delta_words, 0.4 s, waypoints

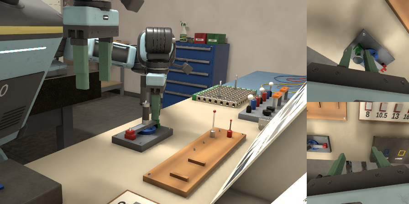R -104 98 513, 0 100 0, -31 0 -95, 70. L 16 249 791, 1 100 0, -11 0 -99, 32. Camera 310, 1 26 96, 100 -4 0

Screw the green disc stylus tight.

R right 0 L right 0 ccw 46
